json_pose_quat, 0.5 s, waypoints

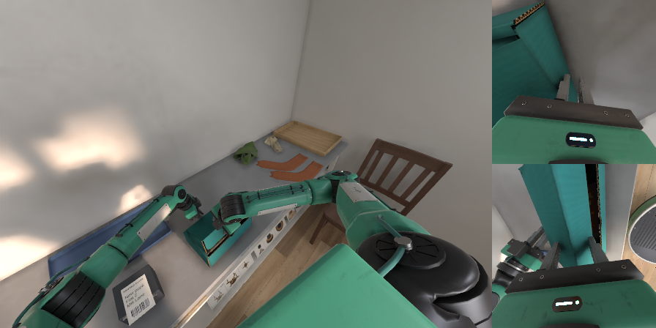R 515 -164 140, 40 11 -91, -88 -23 -41, 56. L 656 -123 61, -3 -37 -93, 100 -9 0, 18. Base. Camera 129 -47 765, 67 -41 -62, -53 -85 0
{"right": {"position": [0.515, -0.164, 0.140], "rotation": [0.168, -0.773, 0.597, -0.130], "gripper": 0.056}, "left": {"position": [0.656, -0.123, 0.061], "rotation": [0.129, 0.724, 0.663, -0.141], "gripper": 0.018}, "base": [0.000, 0.000, 0.000]}

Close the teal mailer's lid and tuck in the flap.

{"right": {"position": [0.505, -0.167, 0.114], "rotation": [0.246, -0.752, 0.581, -0.190]}, "left": {"position": [0.655, -0.123, 0.060], "rotation": [0.128, 0.724, 0.662, -0.141]}}
